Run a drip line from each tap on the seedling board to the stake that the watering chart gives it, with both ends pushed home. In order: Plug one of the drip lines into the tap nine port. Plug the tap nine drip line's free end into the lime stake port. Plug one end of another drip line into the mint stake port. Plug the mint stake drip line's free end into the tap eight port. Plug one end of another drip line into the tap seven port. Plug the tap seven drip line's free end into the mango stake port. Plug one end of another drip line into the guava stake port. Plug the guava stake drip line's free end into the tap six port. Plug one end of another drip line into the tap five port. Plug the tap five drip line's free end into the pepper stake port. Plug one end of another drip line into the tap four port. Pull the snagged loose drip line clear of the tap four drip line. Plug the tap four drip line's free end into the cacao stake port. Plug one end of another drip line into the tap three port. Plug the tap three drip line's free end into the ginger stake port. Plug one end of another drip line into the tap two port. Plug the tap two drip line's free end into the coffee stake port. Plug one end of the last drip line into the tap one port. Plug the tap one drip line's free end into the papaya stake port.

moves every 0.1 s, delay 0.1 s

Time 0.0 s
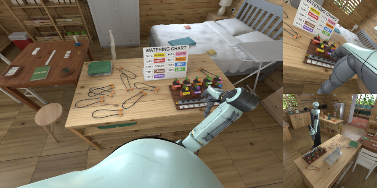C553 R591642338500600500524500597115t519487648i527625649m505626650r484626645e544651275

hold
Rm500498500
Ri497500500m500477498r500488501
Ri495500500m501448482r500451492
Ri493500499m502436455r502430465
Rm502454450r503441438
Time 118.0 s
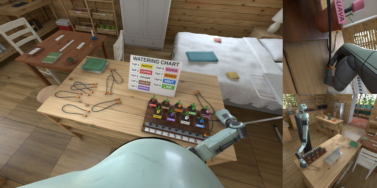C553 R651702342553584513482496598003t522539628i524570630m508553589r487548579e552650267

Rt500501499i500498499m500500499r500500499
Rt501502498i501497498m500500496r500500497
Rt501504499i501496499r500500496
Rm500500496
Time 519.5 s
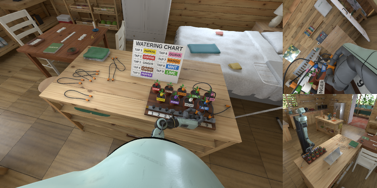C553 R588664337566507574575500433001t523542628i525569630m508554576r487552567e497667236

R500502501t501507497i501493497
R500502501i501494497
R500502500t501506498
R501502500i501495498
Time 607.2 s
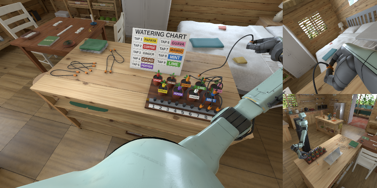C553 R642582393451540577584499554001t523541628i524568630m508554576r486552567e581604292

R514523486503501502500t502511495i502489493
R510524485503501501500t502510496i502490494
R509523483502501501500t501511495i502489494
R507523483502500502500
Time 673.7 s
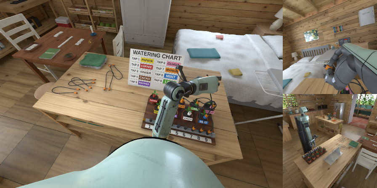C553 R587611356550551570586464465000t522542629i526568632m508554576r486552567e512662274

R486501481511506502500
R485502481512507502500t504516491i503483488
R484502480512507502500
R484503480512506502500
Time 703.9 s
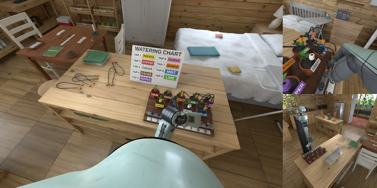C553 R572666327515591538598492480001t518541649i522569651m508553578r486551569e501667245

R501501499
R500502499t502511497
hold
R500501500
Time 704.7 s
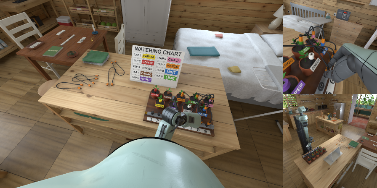C553 R572667327515591538598492480000t519542648i522567650m508554576r486551568e501667244

R499502499
R499502500i501490497
R500502500t502512497i502488496
R500503500t501514496i502486495
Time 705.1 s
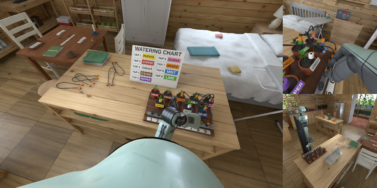C553 R572668327515591538598492480000t519543648i522567650m508554576r486551568e501667244

Rt502516495i503484494
Rt502517494i503482493
Rt502519493i503480492
hold
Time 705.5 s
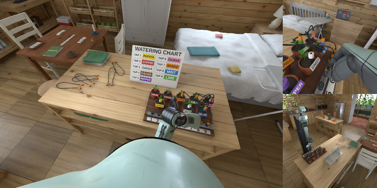C553 R572668327515591538598492480000t519544648i522567650m508554576r486551568e500667244

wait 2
R500503500t504528489i506472487
R500506500t505532486i507468484
R500508500500500500500i507467483
R500509501
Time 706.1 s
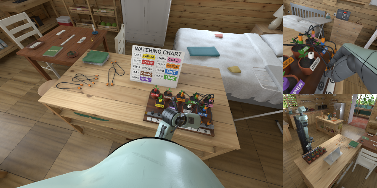C553 R572669327515591538598492480000t519544648i522566650m508554576r486551568e500667243

R500509501t505532486
R500509501
R500508501
R500509500
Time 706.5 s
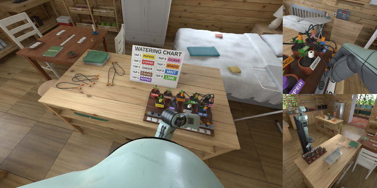C553 R572670327516591539598492480000t519544648i522567650m508554576r486551568e500667242

R500510500
R500511501
hold
R500511501
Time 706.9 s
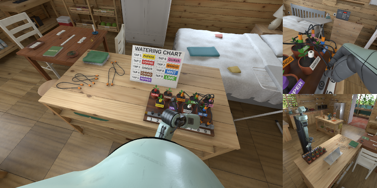C553 R572670327516591539598492480000t519545648i522567650m508554576r486551568e500667242

hold
R500512501
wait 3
R500511501
hold
hold
R500510501t502517494i503483493
R500508501t501500500i500499500
R500506501t500499500i500501500
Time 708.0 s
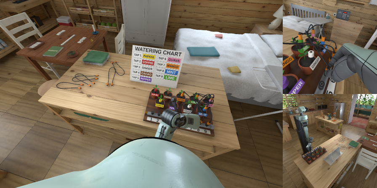C553 R572670327516591539598492480000t519544648i522567650m508554576r486551568e500667242

R500504500
R501500500t500500499i500500499
R501499500
Rt500497500i500504500m500500501r500500501
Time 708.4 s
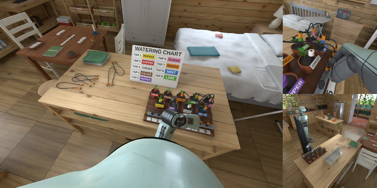C553 R572671327515591538598492480002t519541648i522570650m508554576r486551568e500667242

R500499500t500494500i499508500m500501504r500498505
R499498499t500494500m500498508r500499506
R498496497t500497500i499504500m500496507r500499507
R497494495m500499507r500499506
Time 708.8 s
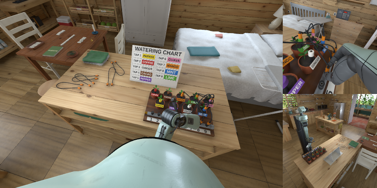C553 R572670326515591538598492480010t519535648i521577650m508553582r486550573e500667242

R495492494m500500506r500498505
R493489492i500499500m500501504r500499503
R491486490m500500503
R490484489r500500501
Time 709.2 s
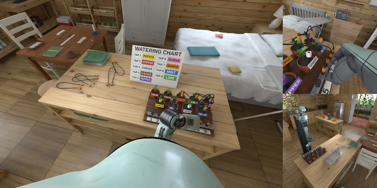C553 R569666323515591538598492480010t519535648i521577650m508552589r486548579e499667241

R490484488
R492485490
R494487493
R496491495
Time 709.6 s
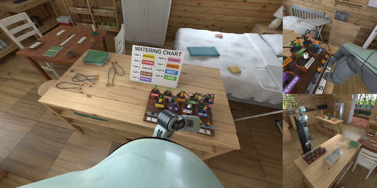C553 R565659319516591538598492480010t519535648i521576650m508552590r487548580e499667240

R498495496
R499498498
hold
hold
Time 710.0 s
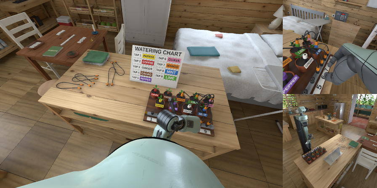C553 R564657317515591538598492480010t519535648i521576650m508552590r487548580e499667241

hold
B500500502
B500500507
B500500513
B500500518
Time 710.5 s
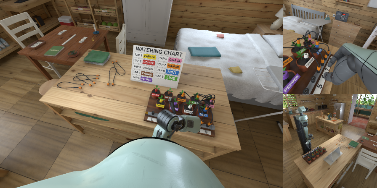C553 R564657317515591538598492480010t519535648i521576650m508552590r487548580e499667241

B500500522
B500500526
B500500531
R499500501 B500500536
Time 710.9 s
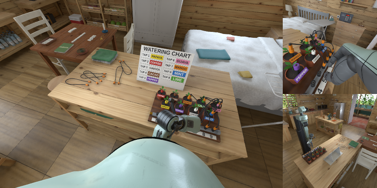C553 R564657317515591538598492480010t519535648i521576650m508552590r487548580e499667241

B500500540
B500500544
B500500548
B500500551
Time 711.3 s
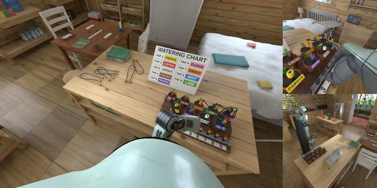C553 R564657317515591538598492480010t519535648i521576650m508552590r487548580e500667241

B500500554
B500500557
B500500560
B500500562
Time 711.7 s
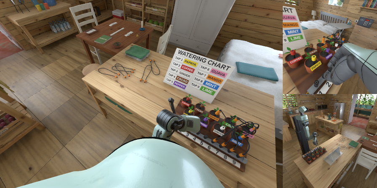C553 R564657317515591538598492480010t519535648i521576650m508552590r487548580e500667241

B500500564
B500500566
B500500568
B500500569
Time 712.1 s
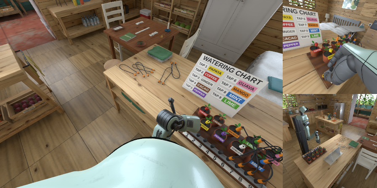C553 R564657317515591538598492480010t519535648i521576650m508552590r487548580e500667241

B500500569
B500500570
B500500570
B500500569
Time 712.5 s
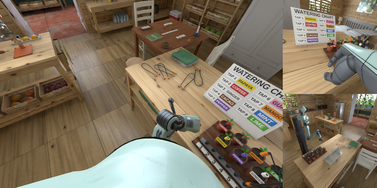C553 R564657317515591538598492480010t519535648i521576650m508552590r487548580e500667241

B500500568
B500500567
B500500566
B500500564
